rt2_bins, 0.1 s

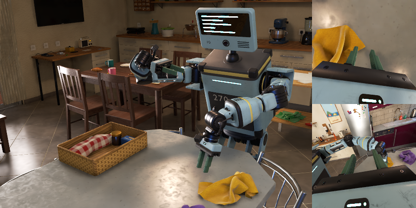R 523 -63 1329, 0 98 -18, 100 1 0, 50. L 687 168 978, 26 -12 -96, -40 -91 1, 36. Base. Camera 1782 793 1685, -74 -59 -32, -61 79 -3

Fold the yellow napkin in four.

0 128 128 128 128 128 128 139 130 127 117 129 127 128 172 128 128 128
